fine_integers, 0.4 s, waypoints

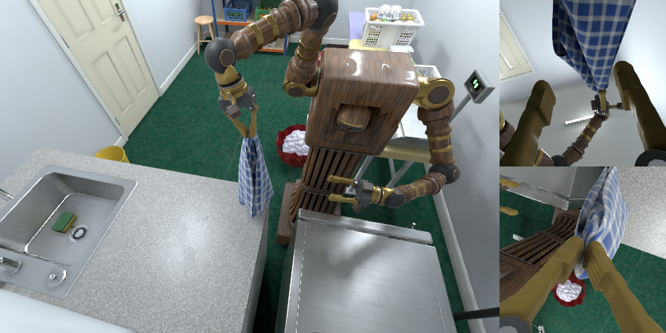R 430 -340 1349, 11 29 -95, 2 -96 -29, 2. L 395 -52 1095, 7 -99 9, 100 7 -1, 63. Camera 876 -213 1796, -58 -17 -79, -23 97 -4
42991,-34006,134903,-28452,-127,-1600,197,39538,-5179,109459,10910,11805,-12022,6310

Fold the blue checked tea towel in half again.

41946,-34421,136264,-28328,-4916,-2915,0,38730,-5681,109058,10555,11207,-12404,6313
